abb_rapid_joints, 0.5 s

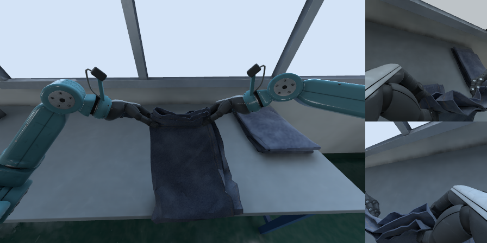R joints 114 53 -101 108 124 -41 65, 493 -68 234, -41 81 -41, 86 19 -48, 3, tips 10 38 124, 19 54 124, 4 58 125. L joints 59 40 -27 117 84 -79 88, 482 86 235, -29 -86 -41, -87 6 48, 1, tips 14 -35 125, 21 -50 125, 9 -52 127. Torso joints 226. Base. Head 0 40. Camera 188 0 489, 77 0 -64, 0 -100 0
T_ROB_R: MoveAbsJ [114.3,52.7,-100.6,107.8,123.8,-40.9,65.1], vmax, fine, tool0;
T_ROB_R: g_MoveTo 2.5;
T_ROB_R: Set_thumb [10.5,38.5,123.6];
T_ROB_R: Set_index [19.0,54.0,124.4];
T_ROB_R: Set_middle [3.8,58.0,125.1];
T_ROB_L: MoveAbsJ [59.4,40.4,-27.5,117.2,83.7,-79.4,88.0], vmax, fine, tool0;
T_ROB_L: g_MoveTo 1.3;
T_ROB_L: Set_thumb [13.5,-34.5,125.1];
T_ROB_L: Set_index [21.4,-49.6,125.1];
T_ROB_L: Set_middle [9.0,-52.2,126.7];
Set_torso [225.7];
Set_base [0.0,0.0,0.0];
Set_head [0.0,40.0];

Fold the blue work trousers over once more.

T_ROB_R: MoveAbsJ [108.2,45.8,-102.0,96.1,126.5,-43.4,60.8], vmax, fine, tool0;
T_ROB_R: g_MoveTo 0.0;
T_ROB_R: Set_thumb [17.9,65.9,111.4];
T_ROB_R: Set_index [19.6,38.7,117.6];
T_ROB_R: Set_middle [4.8,48.9,121.0];
T_ROB_L: MoveAbsJ [58.5,37.5,-31.7,106.0,82.1,-79.5,82.9], vmax, fine, tool0;
T_ROB_L: g_MoveTo 0.0;
T_ROB_L: Set_thumb [19.1,-67.6,110.4];
T_ROB_L: Set_index [19.0,-33.0,116.3];
T_ROB_L: Set_middle [4.7,-39.4,119.7];
Set_torso [227.5];
Set_base [0.2,0.0,0.0];
